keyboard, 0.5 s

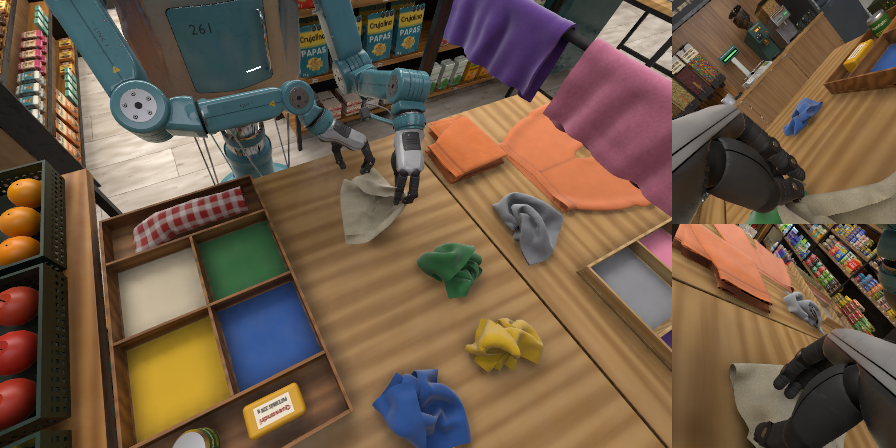R 67 567 535, 16 99 -5, 95 -17 -26, 38, tips 15 20 125, 21 73 126, 4 73 125. L 157 507 388, 3 94 -35, -7 35 93, 0, tips 15 -39 125, 23 -49 125, 3 -47 124. Base. Camera 1379, 3 85 53, 100 -4 0

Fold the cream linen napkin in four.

R> a4 r37 s4 e1 j1 x1
